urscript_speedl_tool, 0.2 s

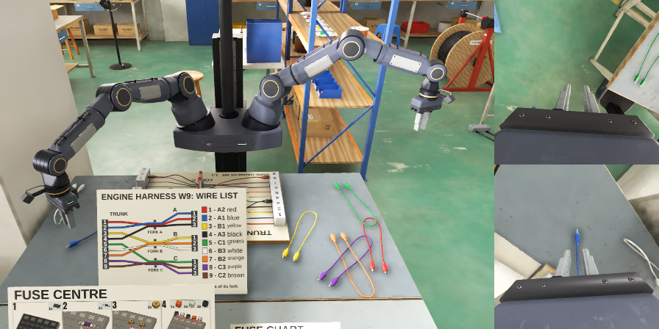R -568 783 925, 0 100 1, -78 -1 63, 22. L 677 645 1332, 0 100 0, -92 0 -39, 23. Base. Camera 878, 0 52 85, 100 0 0

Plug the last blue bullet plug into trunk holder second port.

speedl(in_tool([0.008, 0.001, 0.086, 0.00, 0.00, 0.24]), a=5) # right
rq_move(203) # right
speedl(in_tool([0.000, 0.000, 0.000, 0.00, 0.00, 0.00]), a=5) # left
rq_move(201) # left
set_base([0.000, 0.000, 0.00])
